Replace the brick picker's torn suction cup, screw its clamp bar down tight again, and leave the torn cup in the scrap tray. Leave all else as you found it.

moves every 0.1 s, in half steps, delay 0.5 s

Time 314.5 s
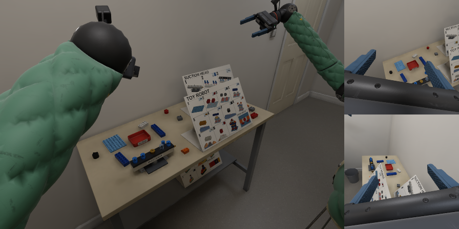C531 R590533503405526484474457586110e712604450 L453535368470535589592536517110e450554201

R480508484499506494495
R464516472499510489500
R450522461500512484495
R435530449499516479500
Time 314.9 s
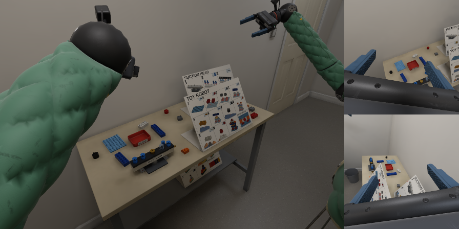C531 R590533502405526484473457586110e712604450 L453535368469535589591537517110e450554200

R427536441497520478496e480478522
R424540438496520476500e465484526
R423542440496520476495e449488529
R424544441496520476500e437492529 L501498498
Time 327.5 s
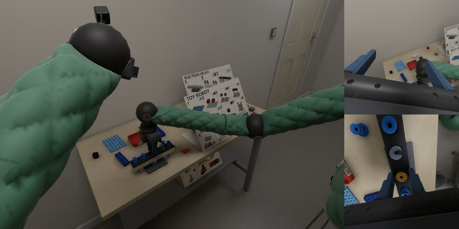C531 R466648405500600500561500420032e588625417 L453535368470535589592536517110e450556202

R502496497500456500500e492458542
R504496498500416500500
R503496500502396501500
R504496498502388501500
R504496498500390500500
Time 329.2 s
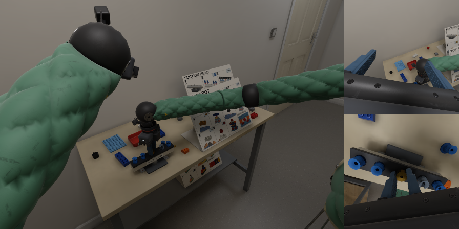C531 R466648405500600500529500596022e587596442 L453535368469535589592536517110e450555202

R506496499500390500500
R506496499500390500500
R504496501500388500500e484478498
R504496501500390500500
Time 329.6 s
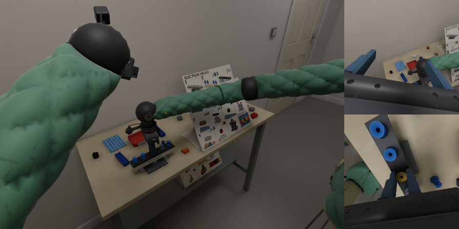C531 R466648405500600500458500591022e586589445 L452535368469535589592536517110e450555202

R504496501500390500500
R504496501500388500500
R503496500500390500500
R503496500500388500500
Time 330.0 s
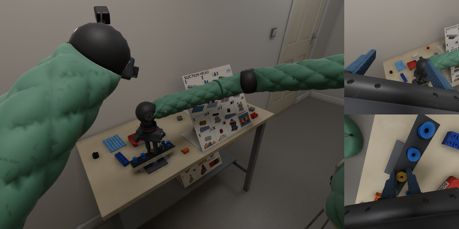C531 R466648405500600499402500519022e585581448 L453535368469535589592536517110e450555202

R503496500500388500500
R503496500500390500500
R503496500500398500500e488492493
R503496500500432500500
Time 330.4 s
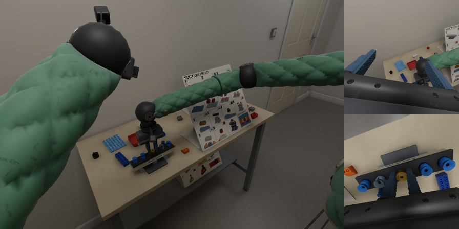C531 R466648405501600500420500440022e584575449 L453535368469535589592536517110e450555202

hold
R503496500500496500500
hold
hold
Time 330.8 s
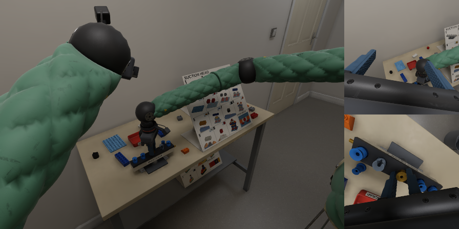C531 R466648405501600500491500400022e582569450 L453535368470535589592536517110e450555202

R503496500500500500515
R503496500500500500510
hold
hold
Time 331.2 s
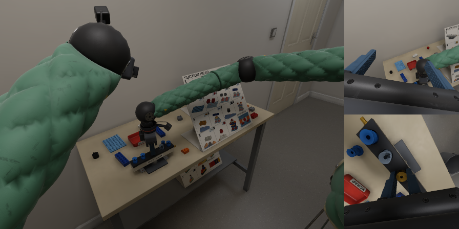C531 R466648405501600500521500402022e582568450 L453535368470535589592536517110e450555202

R503496500499506502500
R503498500499542502500
R503498500500584500500
R504498498500604500500
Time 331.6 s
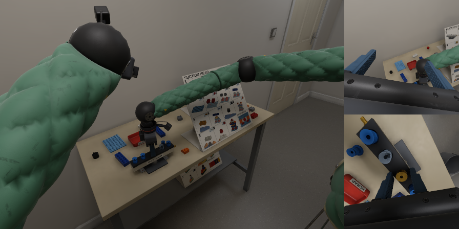C531 R466647405501600500522500402034e582568450 L453535368469535589592536517110e450555202

R504498498500610500500
R503496500500612500500
R503496500500612500500e497534485
R503498500500610500500
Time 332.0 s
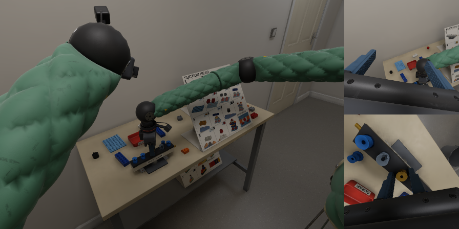C531 R466647405500600500499500400032e582569450 L453535368470535589592536517110e450555202

R503498500500610500500
R503496500502608501500
R504498498500610500500
R503496500500610500500e495536481
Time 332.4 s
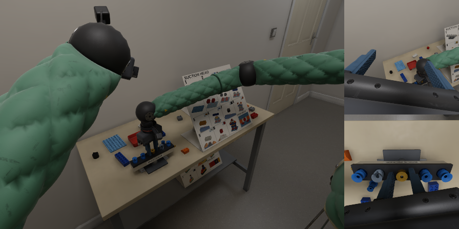C531 R466647405500600500426500433032e583573450 L453535368470535589592536517110e450555202

R503498500500608500500
R501498498500608500500
R503496500500610500500
R503498500502610501500e496538476
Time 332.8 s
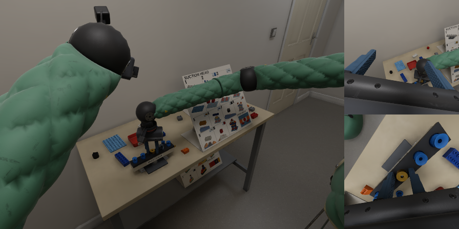C531 R466648405500600500401500510032e585579448 L453535368470535589592536517110e450555202

R503496500502610501500
R503496500500608500500
R503498500500610500500
R503498500500610500500e493542469
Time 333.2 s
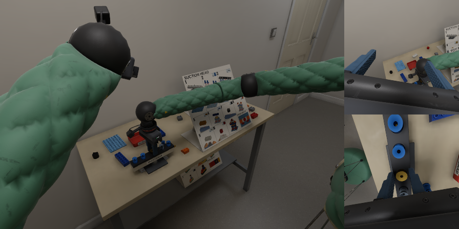C531 R466647405500600499441501580032e586586446 L453535368470535589592536517110e450555202

R503498500500612500500
R503498500500612500500
R503496500501610498500
R504496498501610498500e491542460
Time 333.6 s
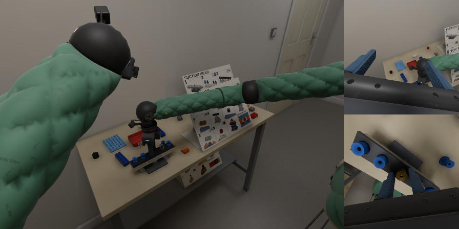C531 R466647405500600499519501598032e587594443 L453535368470535589592536517110e450555202

R501496498502610501500
R503500500502608501500
R503498500500608500500
R504498498500610500500e488544447
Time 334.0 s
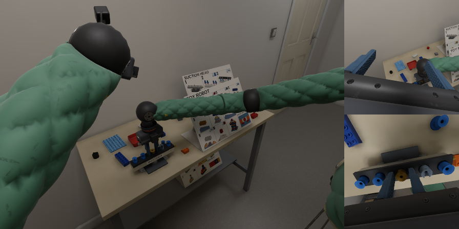C531 R466647405500600499586501552032e588603438 L453535368470535589592536517110e450555202

R503496500500604500500
R503498500500570500500
hold
R503496500500504500500
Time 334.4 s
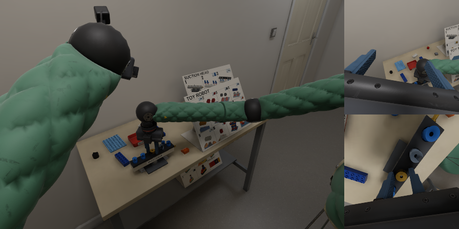C531 R466647405500600500596500470032e589612431 L453535368470535589592536517110e450555202

R503496500500500500468
hold
hold
hold
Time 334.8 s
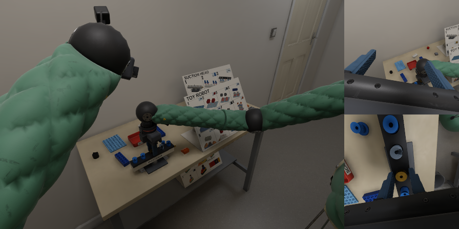C531 R466647405500600500561500421032e588621422 L453535368470535589592536517110e450555202

R504498498500494500500
R504496498500458500500
R504496498500416500500
R504496498502394501500
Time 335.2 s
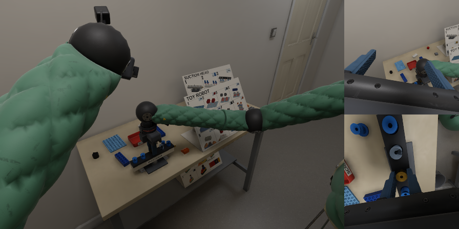C531 R466647405500600500561500421023e588621422 L453535368470535589592536517110e450556202

R504496498502386501500
R504496498500390500500e488456529
R504496498500390500500
R504496498500388500500
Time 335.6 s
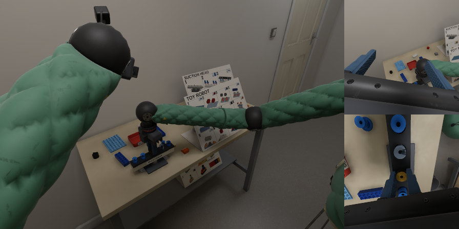C531 R466647405500600500576500435022e589619424 L453535368470535589592536517110e450555202

R504496498500386500500
R504496498500390500500
R504494498500388500500e486460515
R504494498500386500500
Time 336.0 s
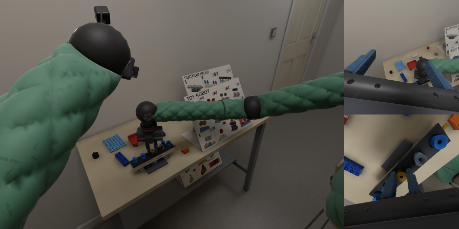C531 R466647405500600500599500512022e589609433 L453535368469535589592536517110e450555202

R504494498500388500500
R504494498500388500500
R506494499500390500500
R506494499500388500500e485470506
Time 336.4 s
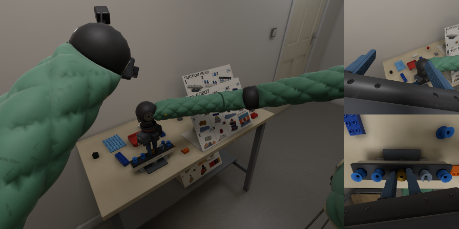C531 R466647405500600500566500575022e588600440 L453535368469535589592536517110e450555202

R506494499500388500500
R506494499500390500500
R506494499500392500500
R506494499500390500500
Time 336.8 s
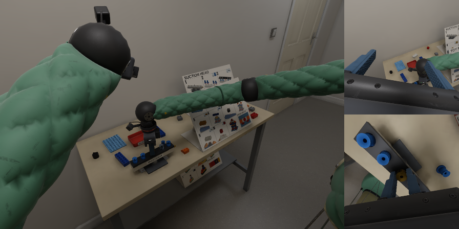C531 R466647405500600500477500597022e587591444 L453535368470535589592536517110e450555201

R506494499500390500500
R504492501500388500500e482478496
R503492500500390500500e484482495
R503492500500392500500e484480495
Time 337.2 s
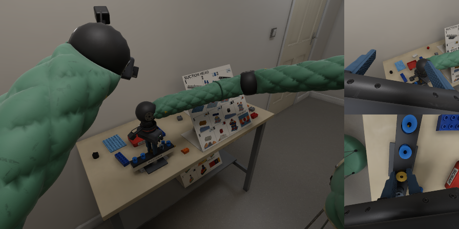C531 R466647405500600500412500548022e585583447 L452535368469535589592536517110e450555202

R503492500500390500500
R503492500500390500500
R503492500500390500500
R503492500500392500500
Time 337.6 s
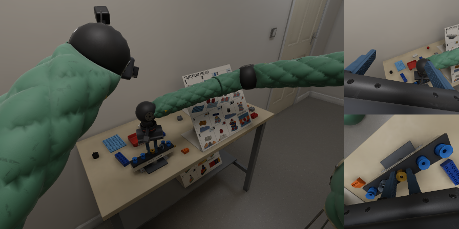C531 R466647405500600500406500467022e584577449 L452535368469535589592536517110e450555202

R503492500500394500500
R503492500500430500500
hold
R503492500500496500500
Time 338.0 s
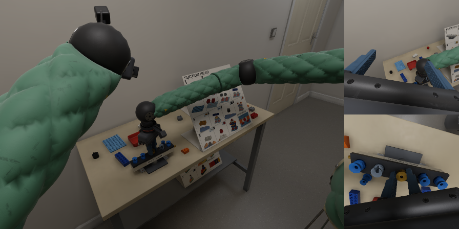C531 R466647405500600500461500408022e583571450 L453535368470535589592536517110e450555202

hold
R503492500500500500515
R503492500500500500510
hold
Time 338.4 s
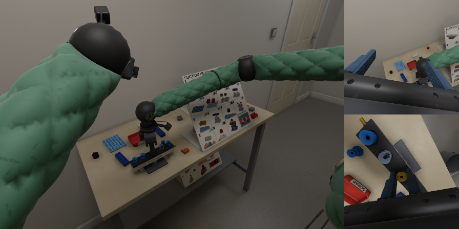C531 R466647405500600500521500402022e582567451 L452535368470535589592536517110e450555202

hold
R503498500500506500500
R503498500500542500500
R503498500500584500500e493528487
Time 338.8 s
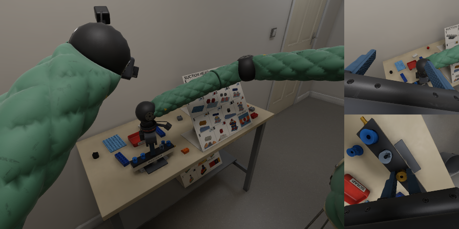C531 R466647405500600500521500402022e582567451 L453535368470535589592536517110e450555202

R504498501500604500500
R506498499500610500500
R504498498502610501500
R504498498500610500500
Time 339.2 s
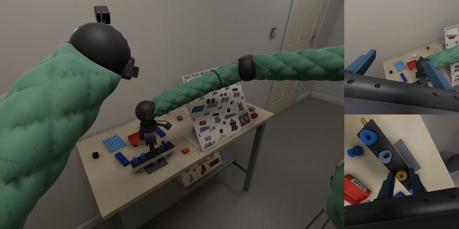C531 R466646405500600500515500401032e582567451 L453535368470535589592536517110e450555202

R503496500500610500500e495534483
R503498500500608500500
R501500498500608500500
R503498500500612500500
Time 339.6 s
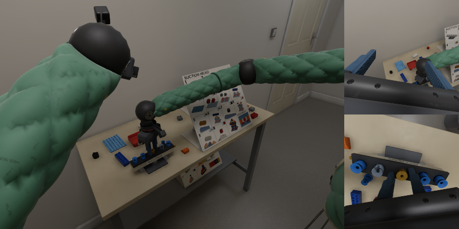C531 R466647405500600500441500419032e583571450 L453535368470535589592536517110e450555202

R503496500500610500500
R503496500502608501500e495536481
R501498498502608501500
R503498500500610500500
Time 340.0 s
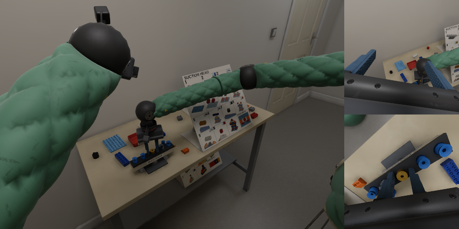C531 R466647405500600500401500489032e584577449 L453535368470535589592536517110e450555202

R503498500500612500500
R503498500500610500500
R504498498500608500500e495542474
R504496501502610501500
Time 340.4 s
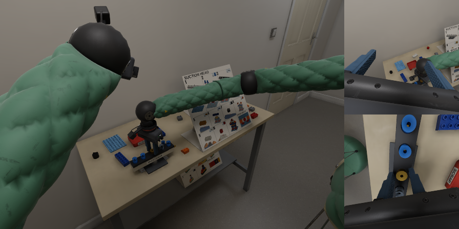C531 R466647405500600500424500565032e586583447 L453535368470535589592536517110e450555202

R503498500502608501500
R503498500500608500500
R503498500500610500500
R503498500500612500500e492544461
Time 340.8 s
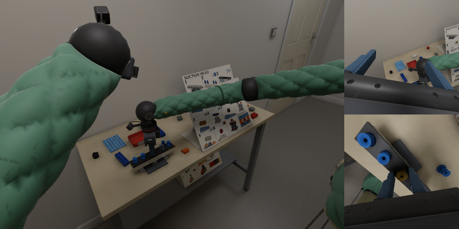C531 R466647405500600499499501600032e587590444 L453535368470535589592536517110e450555202

R501498498500608500500
R504498498500608500500
R504498501501610498500
R503498500501606498500
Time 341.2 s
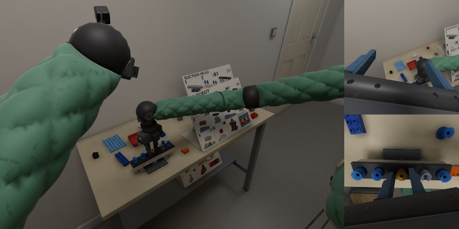C531 R466647405500600500573500568032e588599440 L453535368470535589592536517110e450555202

R501498498500568500500e489528466
R503498500502524501500
hold
R503496500500500500468
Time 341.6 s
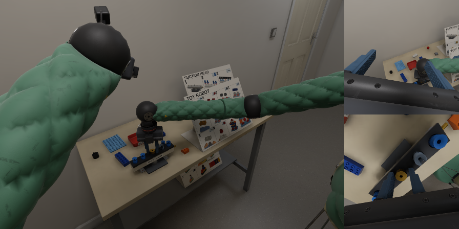C531 R466647405500600500600500492032e589609434 L453535368470535589592536517110e450555202

hold
hold
hold
hold
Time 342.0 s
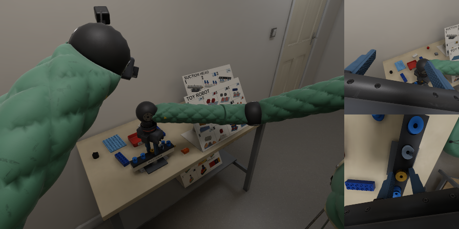C531 R466647405500600500588500453032e589615428 L452535368470535589592536517110e450555202

hold
R506496499500494500500
R504496498500458500500
R504496498500416500500
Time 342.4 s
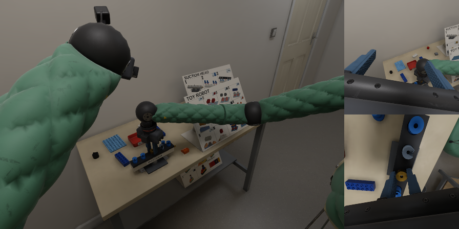C531 R466647405500600500588500453023e589615428 L452535368470535589592536517110e450555202

R504496498500394500500
R504496498500388500500
R504496498500388500500e487458523
R504496498500388500500
R504496498502390501500
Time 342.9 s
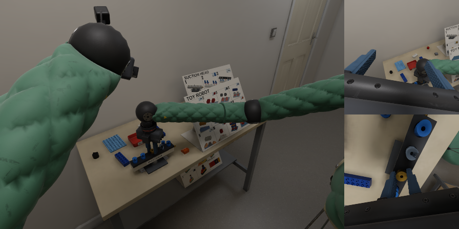C531 R466647405500600500596500472023e589613430 L453535368470535589592536517110e450555202

R504496498500388500500
R504496498500386500500
R504494498500390500500e485466509
R504494498500388500500
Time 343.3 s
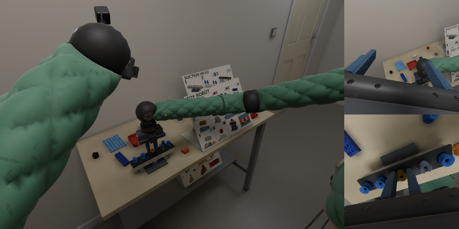C531 R466647405500600500585500553023e588603437 L453535368470535589592536517110e450555202

R504494498500388500500
R504494498500388500500
R504494498500388500500
R504494498500390500500e483474499
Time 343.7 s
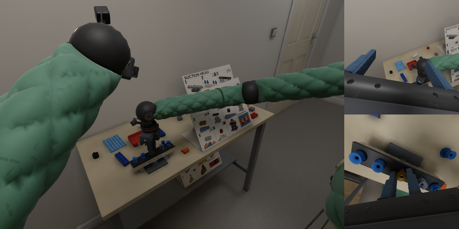C531 R466647405500600500518500598023e587594443 L453535368469535589592536517110e450555202

R504494498500390500500
R504494498500388500500
R504494498500388500500
R504494498500390500500
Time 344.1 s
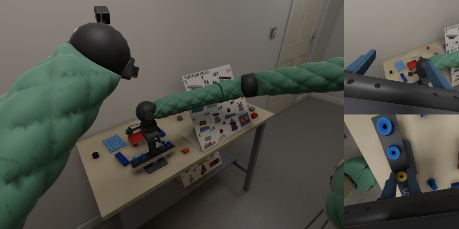C531 R466647405500600500439500579023e586586446 L453535368470535589592536517110e450555202

R504492498500392500500
R504492498500388500500e484482495
R504492498500390500500e485486493
R504492498500392500500
